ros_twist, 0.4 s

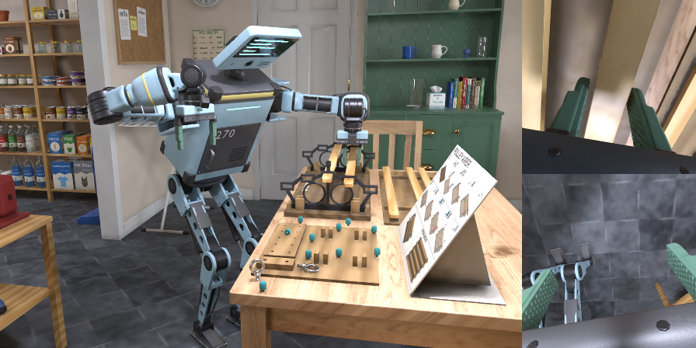R 402 -380 1007, 0 0 -100, 0 -100 0, 110. L 541 221 874, 0 0 -100, 81 59 0, 39. Base. Camera 1614 -1178 1250, -73 64 -23, 66 75 -2

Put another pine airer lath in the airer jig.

right_twist: {linear: {x: 0.000, y: 0.000, z: 0.000}, angular: {x: 0.00, y: 0.00, z: 0.00}}
right_gripper: {position: 0.110}
left_twist: {linear: {x: 0.000, y: 0.001, z: 0.015}, angular: {x: 0.00, y: 0.00, z: 0.00}}
left_gripper: {position: 0.043}
cmd_vel: {linear: {x: 0.000, y: 0.000}, angular: {z: 0.000}}
